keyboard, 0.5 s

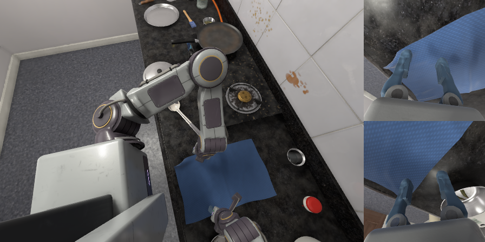R 144 662 -139, 0 100 0, 92 0 -39, 40. L 85 660 95, -1 100 0, 92 1 -40, 40. Base. Camera 740, 0 93 36, 100 0 0

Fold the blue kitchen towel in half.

R> d42 r4 w17 q19 L> d42 r4 w15 q19
